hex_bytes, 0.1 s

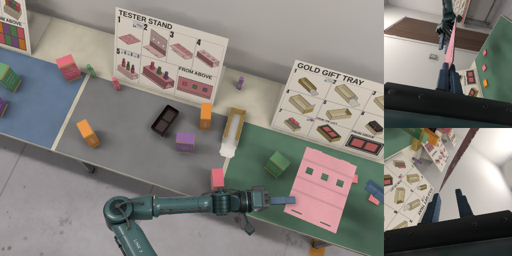R 530 1175 253, -75 0 66, -47 -71 -53, 31. L 292 1194 214, 100 -2 3, 2 100 5, 1. Base. Camera 1445, 0 94 35, 100 0 0

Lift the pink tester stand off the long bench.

7EB7E284982879D9FDB787B17D77F37F58197E9FFF800800800
